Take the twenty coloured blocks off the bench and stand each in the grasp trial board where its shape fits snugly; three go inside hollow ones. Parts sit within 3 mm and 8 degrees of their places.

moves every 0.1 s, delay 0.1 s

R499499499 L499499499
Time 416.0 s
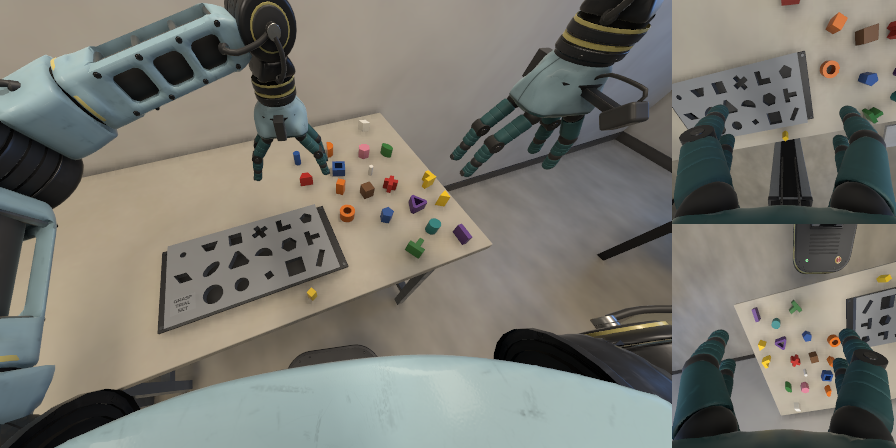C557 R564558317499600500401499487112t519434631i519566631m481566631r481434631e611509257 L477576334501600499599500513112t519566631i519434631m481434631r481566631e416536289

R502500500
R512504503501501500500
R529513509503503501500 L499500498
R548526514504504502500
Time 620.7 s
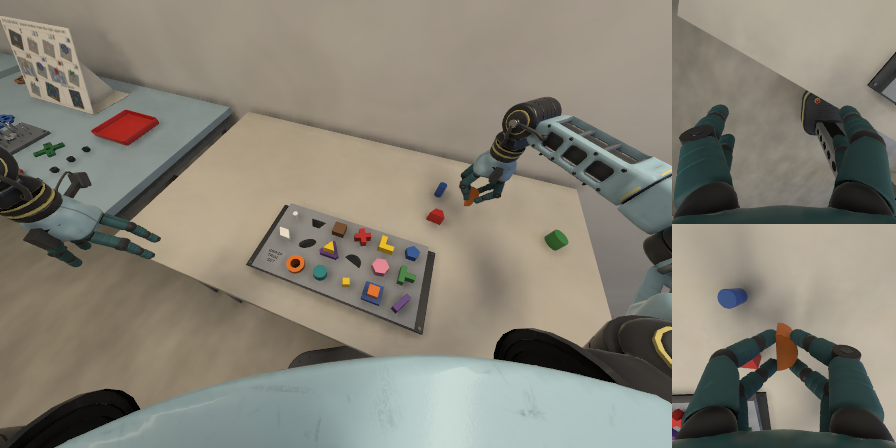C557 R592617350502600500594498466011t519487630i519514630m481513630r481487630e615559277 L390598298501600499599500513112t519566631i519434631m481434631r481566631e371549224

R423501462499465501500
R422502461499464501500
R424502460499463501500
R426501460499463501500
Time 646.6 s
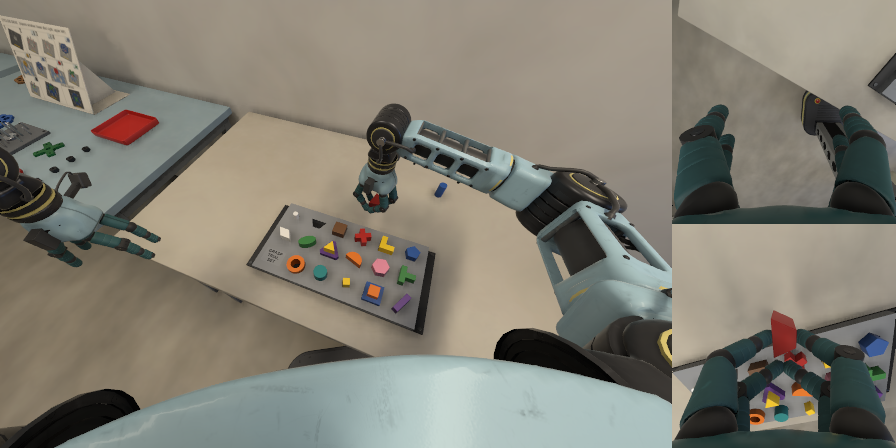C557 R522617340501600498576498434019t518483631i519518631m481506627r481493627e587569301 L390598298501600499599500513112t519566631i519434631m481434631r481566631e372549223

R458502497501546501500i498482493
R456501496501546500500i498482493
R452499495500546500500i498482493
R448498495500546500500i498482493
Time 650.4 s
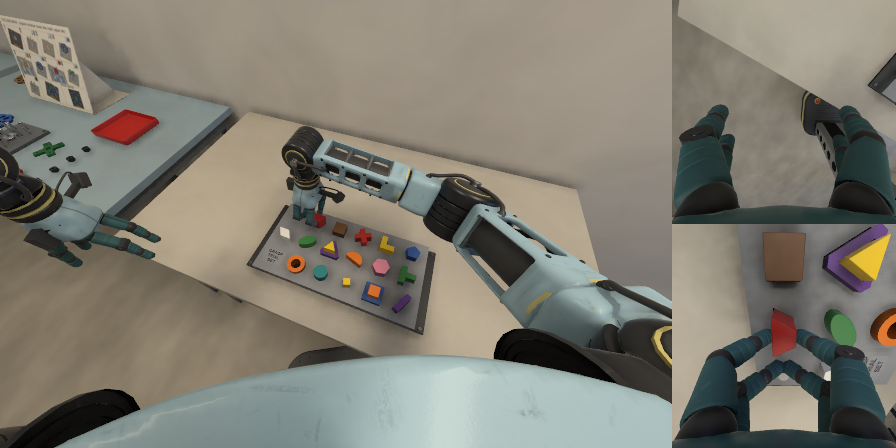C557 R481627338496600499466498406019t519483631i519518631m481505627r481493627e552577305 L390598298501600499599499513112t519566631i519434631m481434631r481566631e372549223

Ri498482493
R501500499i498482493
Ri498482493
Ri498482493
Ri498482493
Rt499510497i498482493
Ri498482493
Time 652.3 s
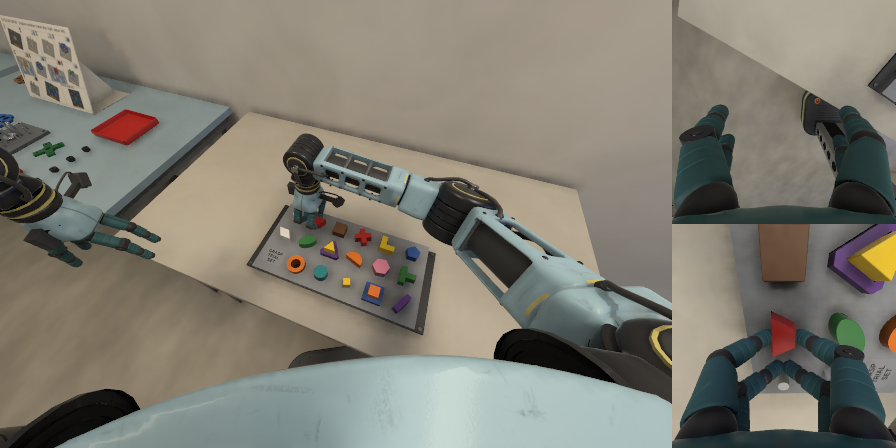C557 R481630338496600499466498406019t519483631i519517631m481505627r481493627e552578304 L390598298501600499599499513112t519566631i519434631m481434631r481566631e372549223

Ri498483493
Rt500508497i498487495m500497499r500503499
Rt500503500i499495499m500499500r500501500
R502498499t500499500i500501500m500501500r500499500
Rt500497500i500503500m500503500r500497500
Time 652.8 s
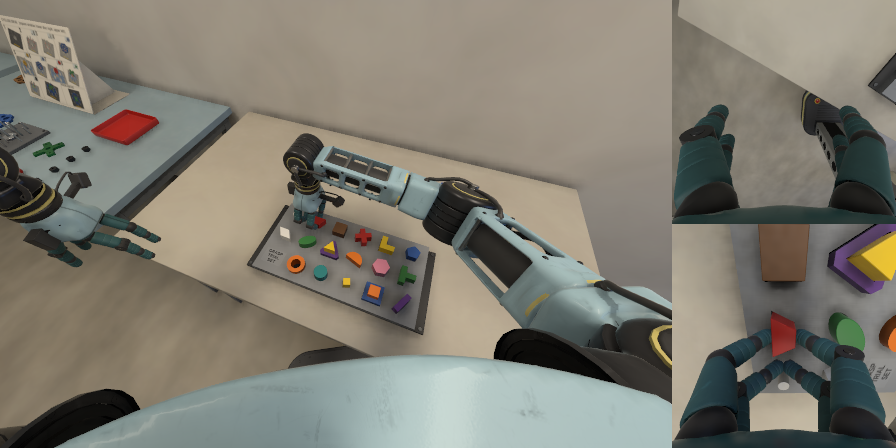C557 R481630338496600499466498406020t519482632i519518631m481506627r481492628e552578304 L390598298501600499599499513112t519566631i519434631m481434631r481566631e372549223

R502496500t500495499i500505499m500505500r500495500
R504488501t500490499i500510499m500515502r500487502
R509479502t500493500i500507500m500516503r500486503
R524472507500500499500t500496500i500504500m500514503r500487503
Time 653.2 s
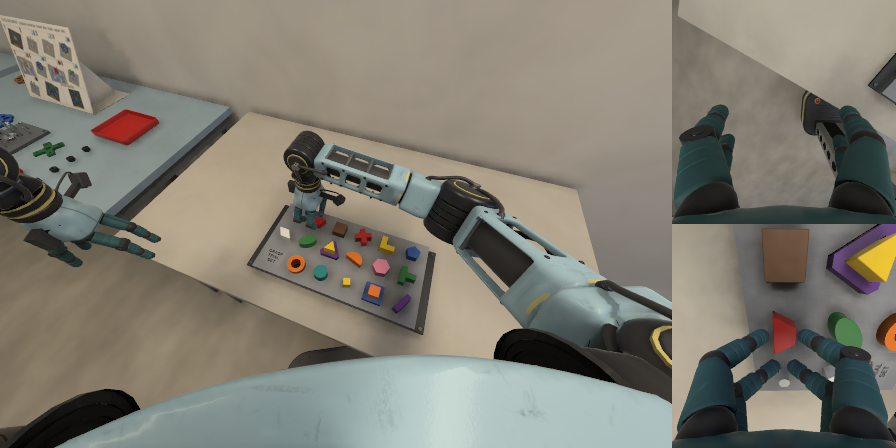C557 R482628338496600499466498406034t519475631i519524631m481514628r481485628e552577305 L390598298501600499599499513112t519566631i519434631m481434631r481566631e372549223

R540471512m500509502
R557477518500500498500t500501500r500495501
R567486521500500497500
R572493524
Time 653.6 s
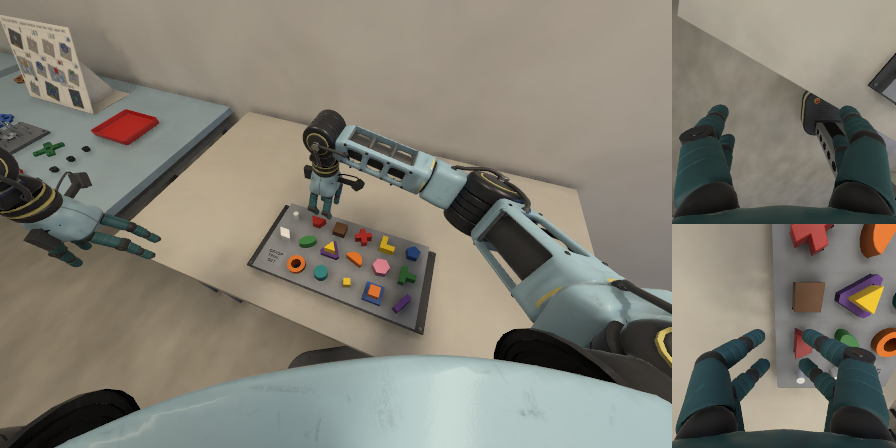C557 R495620343497600500465499406038t519473631i519527631m481525631r481475631e561574306 L390598298501600499599499513112t519566631i519434631m481434631r481566631e372549223

R573496525
R573499526
R574501526
R575501524500499499500
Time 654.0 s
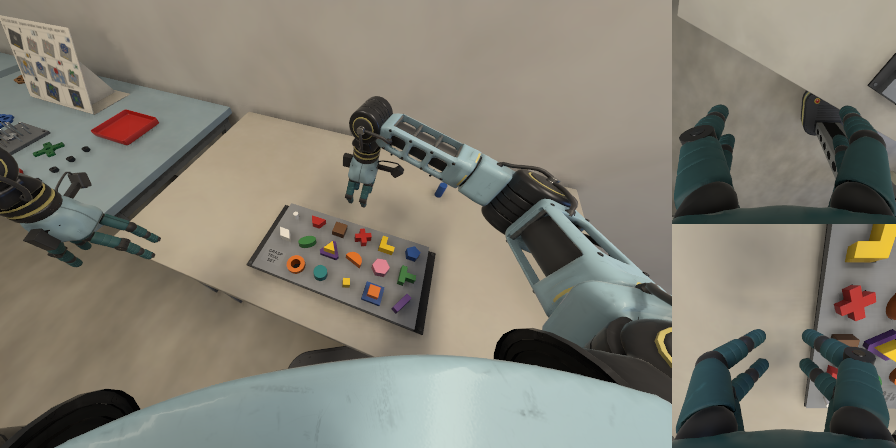C557 R519618352499600500466499406037t519474631i519527631m481526631r481474631e577572304 L390598298501600499599499513112t519566631i519434631m481434631r481566631e372549223

R577499523
R579499524
R580500525
R579500526500500500500
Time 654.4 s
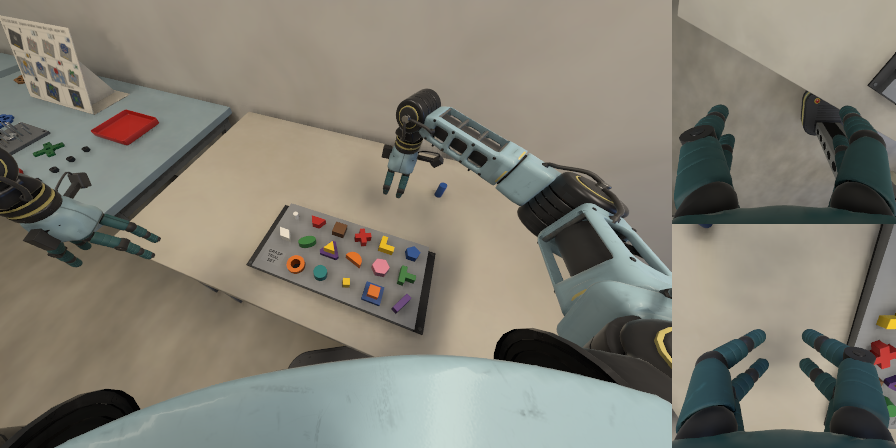C557 R544619360499600499466499406037t519474631i519527631m481526631r481474631e589569300 L390598298501600499599499513112t519566631i519434631m481434631r481566631e372549223

R575500525
R568502521
R559505518
R544508512
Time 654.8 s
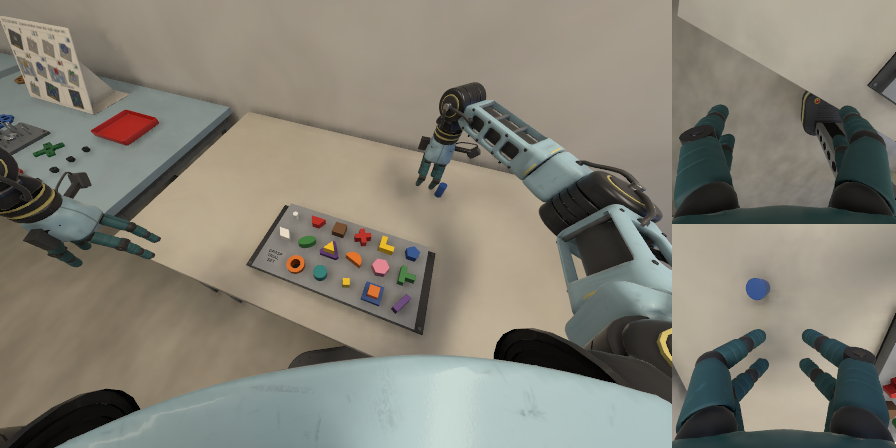C557 R570620369498600499467498406037t519474631i519527631m481526631r481474631e595566297 L390598298501600499599499513112t519566631i519434631m481434631r481566631e372549223

R531510508
R517509504
R508507502
hold
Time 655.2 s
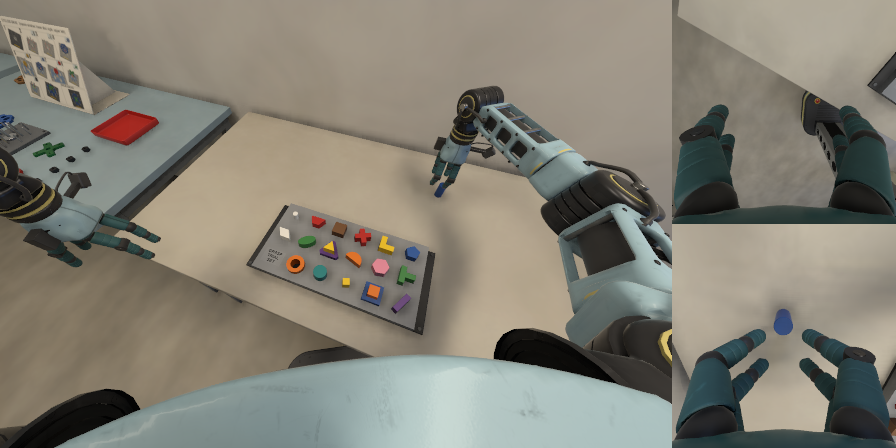C557 R578622372499600499467498406037t519474631i519527631m481526631r481474631e595566297 L390598298501600499599499513112t519566631i519434631m481434631r481566631e372549223

hold
R500500499
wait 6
R499502498
R500505498
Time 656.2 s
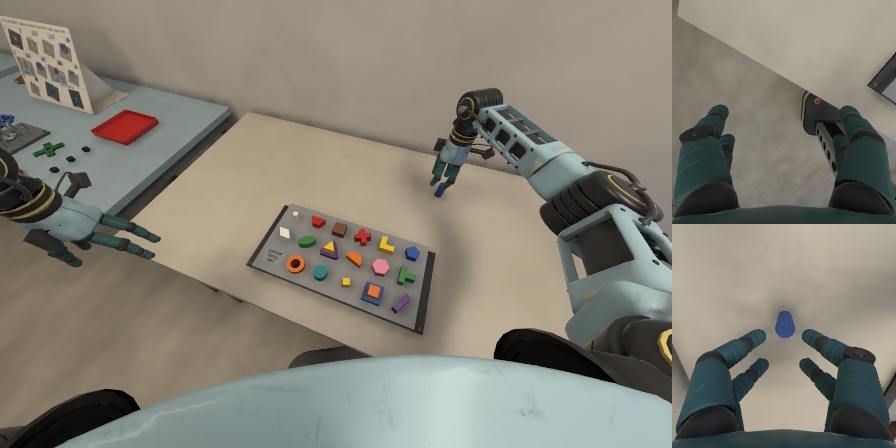C557 R579623372499600499466499406037t519474631i519527631m481526631r481474631e595566297 L390598298501600499599499513112t519566631i519434631m481434631r481566631e372549223

R500510498
R501513498
R502514498
R502512498
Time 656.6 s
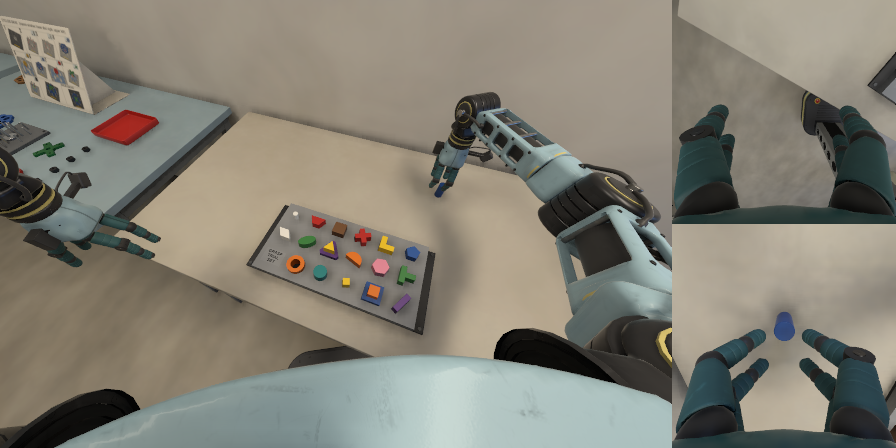C557 R579626372499600499466499406037t519474631i519527631m481526631r481474631e594567297 L390598298501600499599499513112t519566631i519434631m481434631r481566631e372549223

hold
R501503498
hold
hold
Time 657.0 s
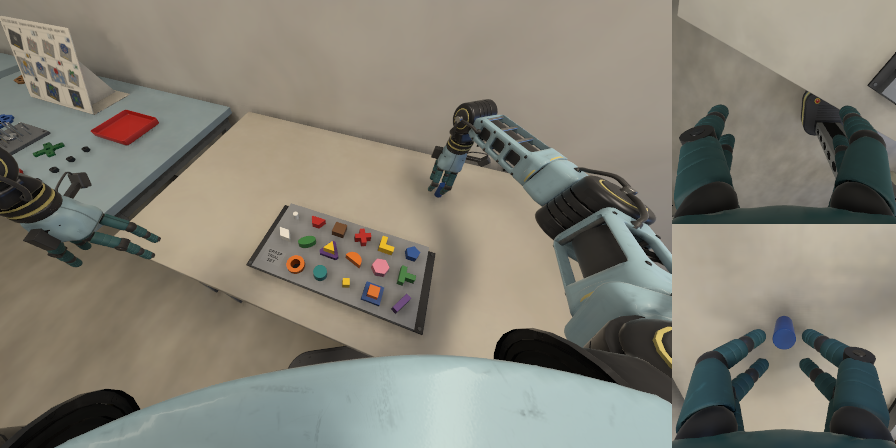C557 R579629371499600499466499406037t519474631i519527631m481526631r481474631e594569297 L390598298501600499599499513112t519566631i519434631m481434631r481566631e372549223

hold
Rt500512500i500489500m500489500r500511500
Rr500512500
R499500499i500489500m500490500
Rt500503499i500495499m500495499r500505499
